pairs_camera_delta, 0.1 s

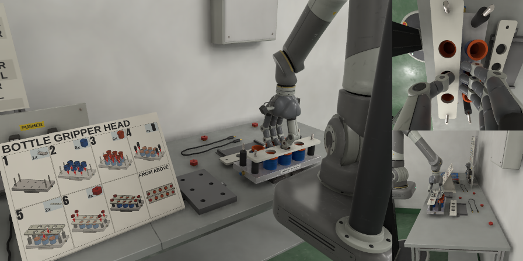R 292 43 1009, 2 93 38, -47 -33 82, 9, tips 0 -18 174, 30 15 178, 0 14 177, -30 15 178. Base. Camera 524, -4 -93 -36

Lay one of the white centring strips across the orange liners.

position x=+0 y=-4 z=-2 grip=+3 thumb thumb_x=+0 thumb_y=+1 thumb_z=+0 index index_x=+0 index_y=+0 index_z=+0 middle middle_x=+0 middle_y=+4 middle_z=+1 ring ring_x=+0 ring_y=+0 ring_z=+0 | base forward=+0 left=+0 turn_left=+0.0
